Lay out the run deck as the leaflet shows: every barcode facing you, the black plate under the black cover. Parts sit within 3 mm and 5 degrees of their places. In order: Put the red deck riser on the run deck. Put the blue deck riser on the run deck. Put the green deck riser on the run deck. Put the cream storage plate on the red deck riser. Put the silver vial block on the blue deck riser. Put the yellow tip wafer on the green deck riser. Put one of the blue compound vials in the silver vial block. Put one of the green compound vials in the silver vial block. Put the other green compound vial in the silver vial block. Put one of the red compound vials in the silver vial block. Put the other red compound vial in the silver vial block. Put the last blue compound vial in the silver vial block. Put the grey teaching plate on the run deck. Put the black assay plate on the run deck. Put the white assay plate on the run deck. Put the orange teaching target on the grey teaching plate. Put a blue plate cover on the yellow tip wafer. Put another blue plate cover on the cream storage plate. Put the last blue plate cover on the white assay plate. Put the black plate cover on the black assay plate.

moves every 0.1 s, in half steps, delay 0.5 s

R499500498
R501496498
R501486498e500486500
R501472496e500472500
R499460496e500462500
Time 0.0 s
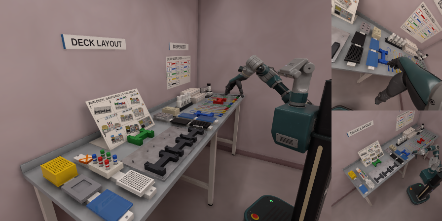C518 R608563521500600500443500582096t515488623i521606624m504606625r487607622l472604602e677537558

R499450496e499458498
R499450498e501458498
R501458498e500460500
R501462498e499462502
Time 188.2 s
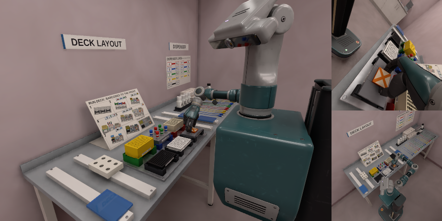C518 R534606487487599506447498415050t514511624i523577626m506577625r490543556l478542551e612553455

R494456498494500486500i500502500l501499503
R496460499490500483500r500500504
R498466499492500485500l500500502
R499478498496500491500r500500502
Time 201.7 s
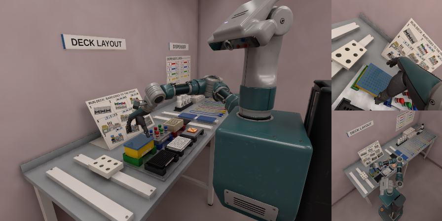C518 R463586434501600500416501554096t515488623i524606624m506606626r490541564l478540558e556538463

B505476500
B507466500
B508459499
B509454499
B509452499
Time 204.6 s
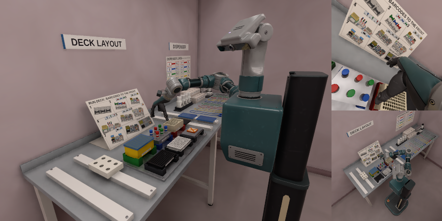C518 R490587493500600499428501570096t515488623i524606624m506606626r490540566l478539559e584540511

R568512599502552501500e536510497
R568512599502554501500e534504497
R568510599502554499500
R567512595501552498500
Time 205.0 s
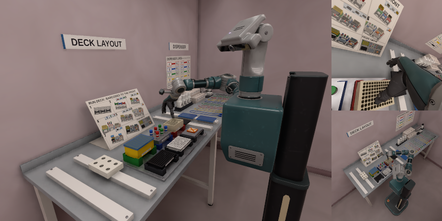C518 R504590516500600499461501592096t515488623i524606624m506606626r490540566l478539559e595543512

R565514590500550500500
R561516589502548501500
R558516591502546499500e491502502
R553522581502542499500e489500501
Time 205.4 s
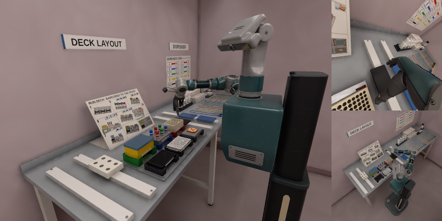C518 R517593536499600499495501600096t515488623i524606624m506606626r490540566l478539559e602545512

R544524568502534501500
R530526543502522499500
R515520523502512499500
R504510507502506501500
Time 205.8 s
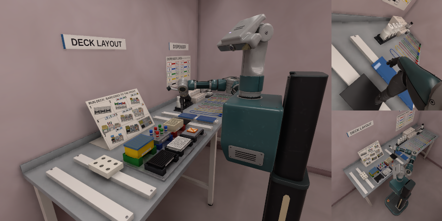C518 R532597559500600499536501593096t515488623i524606624m506606626r490540566l478539559e603547512

hold
R501498496500500500500
hold
R501502496
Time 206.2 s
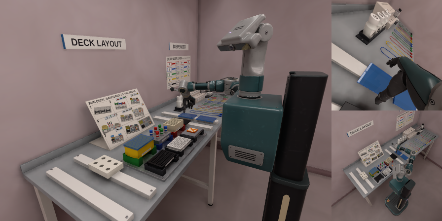C518 R538602570500600500552500585096t515488623i524606624m506606626r490540566l478539559e601548512

R499520496
R499538496
R499546496
R499542496t500502501i500493502m500497500
R501526496t500508501i500487501m500492499
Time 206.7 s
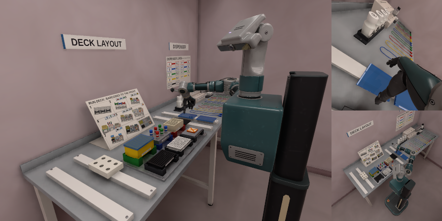C518 R539603571500600500554500584096t515488623i524606624m506606626r490540566l478539559e601548512

R501508498t500511501i500486501m500489500
R501500498t500512501i500496500m500488500
Rt500499500i500501500m500495500
Rt500501500i500499500m501500500
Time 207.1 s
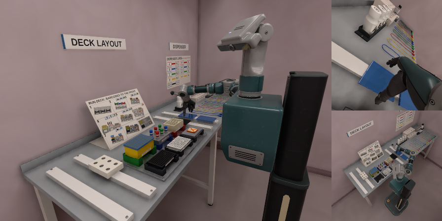C518 R539610571500600500554500584096t515488623i524606624m506606626r490540566l478539559e600551512

Rt500510501i500494500m500497500r500500499
Rt500521501i499491501m500493500r500500497l501501498
Rt501526501i499488501m500489500
Rt501524501r500500497l501501497
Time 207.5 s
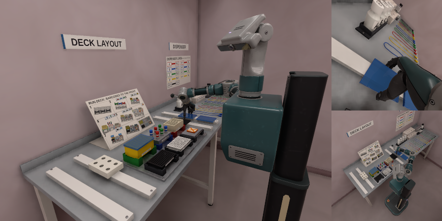C518 R539614571500600500554500584083t515497624i524595625m506595625r490540566l478539559e600552512

R501496496i499486500m500488499r500500497
R501486496t501523500i499486501l500500498
R499472496r500500497l500500498
R499458496
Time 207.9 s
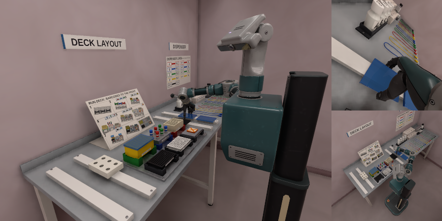C518 R539614571500600500554500584080t515499624i524594625m506595625r490540564l479539558e600552512

R499452498r500501497l500501498
R501458498e498484499
R501472496i499487500r500501498l500501498
R501484496
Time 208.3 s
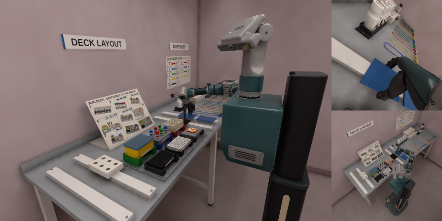C518 R539612571500600500554500584080t515499625i524593625m506594625r490540561l479540555e600551512

hold
Rr500501499l500501499
hold
R499496496500498500500
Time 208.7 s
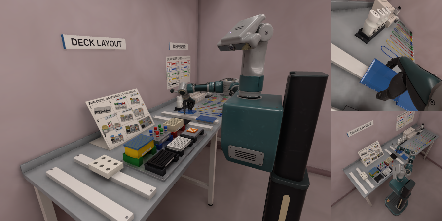C518 R538604570500600500554500584080t515499624i524593626m506594625r490541558l478541553e600548512

R495484486500492500500
R489472470502482501500
R479468447502466501500
R471470426502454501500
R464474413502444501500
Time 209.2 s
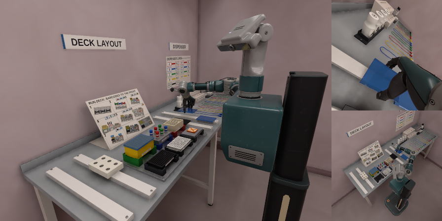C518 R538602570500600500554500584080t515498624i524593625m506594625r490542556l478542551e600548512

R461480406502438501500
R458484404502436501500
R455490401501434502500e525498492
R455492401501434502500
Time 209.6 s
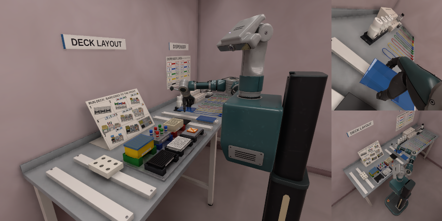C518 R536598564500600501541500591080t515498624i524593625m506594625r490542556l478542551e605548511

R457490399501436502500
R457490399499436504500
R456492403499436504500
R457496407499438504500
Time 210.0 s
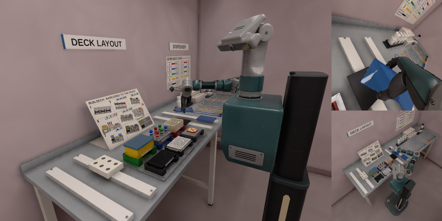C518 R526593542499600503491497600080t515498624i524593625m506594625r490542556l478542551e613548510

R463500415499442502500
R474502437499458502500
R482506460499474502500e500494500
R491506479499486502500
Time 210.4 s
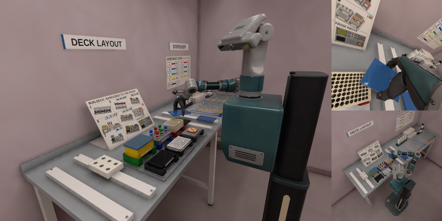C518 R517592521495600502445496584080t515498624i524593625m506594625r490542556l478542551e616548509

hold
hold
hold
R498510499498500501500
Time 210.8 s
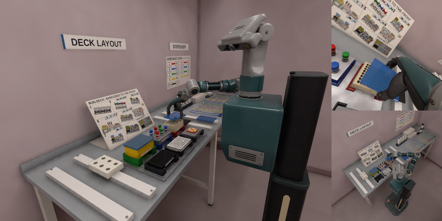C518 R510592505494600501419494558080t515498624i524593625m506594625r490542556l478542551e614548509

R498520499
R500520500
R501516498
R501512498
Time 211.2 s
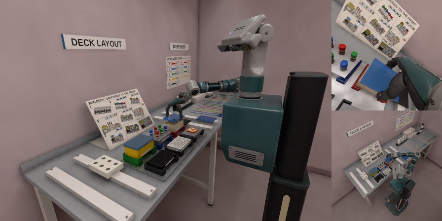C518 R509592504493600500417494555080t515498624i524593625m506594625r490542556l478542551e614548509

R501508498
R499504496
hold
R498500493
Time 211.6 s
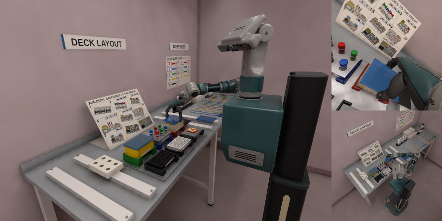C518 R509596504492600499417494555080t515498624i524593625m506594625r490542556l478542551e615549509

R498500493502500499500
R497502495505500497500t502524501i500488501m499489500r500501499
R496502499507500496500
R496502499
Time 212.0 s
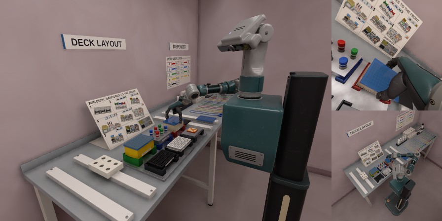C518 R509598504492600499417494555080t515498624i524593625m506594625r490542556l478542551e614549509

R496500501
R498500501499500498500
R498502501497500495500
R498504499496500493500
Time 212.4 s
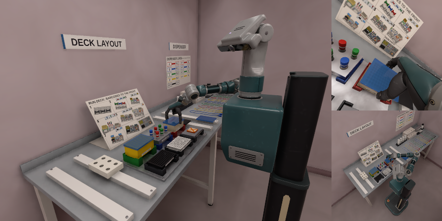C518 R508598504493600501417494555080t515498624i524593625m506594625r490542556l478542551e613549510

R499504498496500493500
R501504498
hold
hold
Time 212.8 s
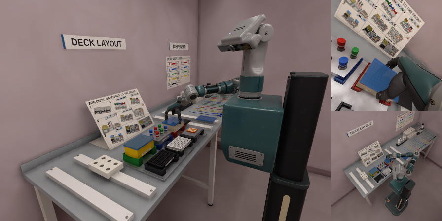C518 R507599504496600502417496555080t515498625i524593625m506594626r490543555l478542551e611548510

hold
R501498496t500512501i500494501m500495500
Rt501500500i500500501m500499500
Rt500499500i500501500m500501500
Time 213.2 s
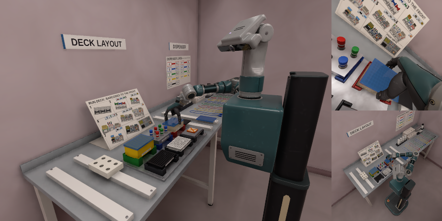C518 R507600504500600500416500555080t515498625i524593625m506593626r490543555l478542551e609548511

Rt500499500i500501500m500501500
Rt500499500i500502499m500502500
R501496498t500498500i500503500m500503500
R501486498t500492499i500506500m500509500r500499504l501498502
R501474498i499506500m500510500l500499502
R506466500500496500500i499506499r500498506l500499504
R515462506500490500500i500504499l500499503
R535464522500476500500r500500502l501498504
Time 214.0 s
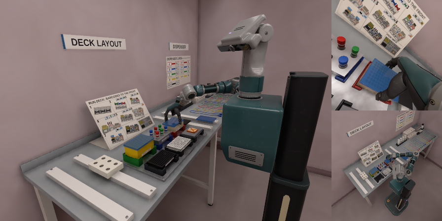C518 R508600504500600500416500555086t516495624i524596625m506596626r490543555l478542551e609548511

R556474536501460498500r500500502l501499503
R576488548500450500500l501499503
R583502552500442500500r500500502
R584512558500440500500r500500502l500500502
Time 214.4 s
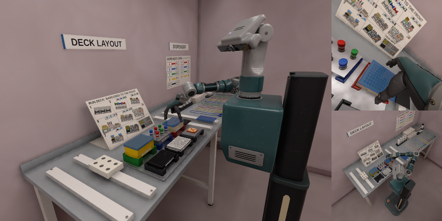C518 R508594505500600499415500553096t515488623i523604625m506606626r490541561l478541554e612547510

R581516561502440501500
R583516560502438501500r500499501
R587512555500438500500
R587514553500438500500
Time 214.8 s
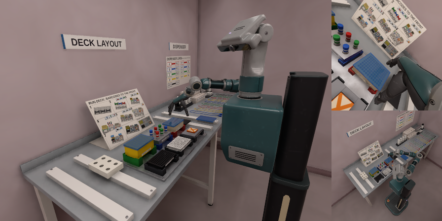C518 R519590512501600499405501530096t516488623i524606624m506606626r490541563l479539558e624551506

R585516552500440500500
R585516554501440498500
R582518556501438498500
R573520553501442498500
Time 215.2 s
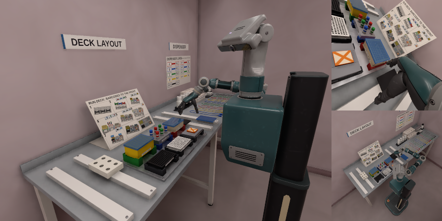C518 R540594528500600500402500480096t516487623i524606624m506606626r490540566l479539560e636554500

R565522545502450499500e455490521
R545520531502464499500e465490515
R529518516501478496500e472494511
R511510505501490496500e481500507
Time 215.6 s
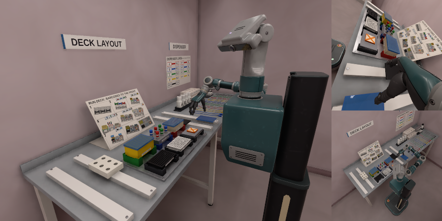C518 R558597540499600500421499439096t516487623i524606624m506606626r490540566l479539560e632554502

Re491500504
R501498496
hold
R501504496
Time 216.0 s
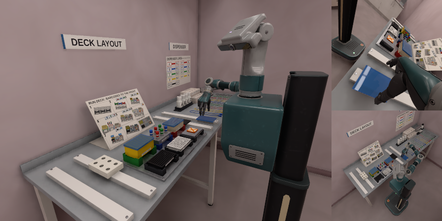C518 R570601549498600500442499418096t516487623i524606624m506606626r490540566l479539560e627552505

R499522496
R499542496
R501548496
R501540496t499508502i500497501m500497500
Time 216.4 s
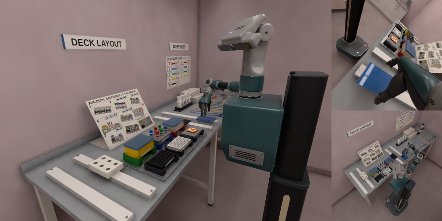C518 R571603550500600500446500416096t516487623i524606624m506606626r490540566l479539560e625552505

R501524496t499513501i500492501m500492499
Rt500514501i500489501m500489500
R501502498t500504500i500489500m500488500
Rt500499500i500502500m500495500
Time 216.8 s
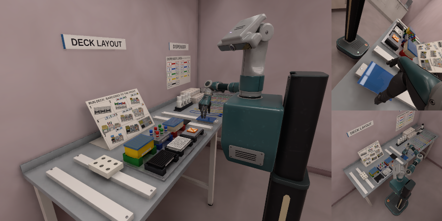C518 R571609550500600500446500416096t516487623i524606624m506606626r490540566l479539560e625553506

R501498496t500508501i499500500m501500500
Rt501520501i499495501m500498500r500501498l500500498
Rt501526500i499489501m500492500r500500497l501500497
Ri500488502m500488500
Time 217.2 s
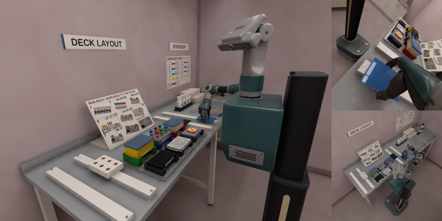C518 R571614550500600500446500416084t515499624i524598626m506599625r490540566l479539560e625554506

Rr500500497l501501497
R501496498r500500497
R501486496i499488501l500500498
R501474496r500500497l500500498
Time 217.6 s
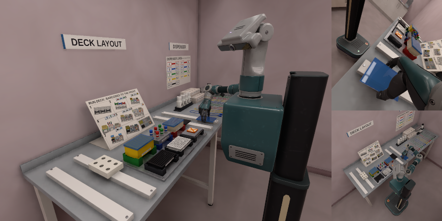C518 R571614550500600500446500416081t515501625i523597625m506597625r490540564l479539559e625554506

R501460496
R499452498t501523499r499501497l500501498
R499458498
R499470498
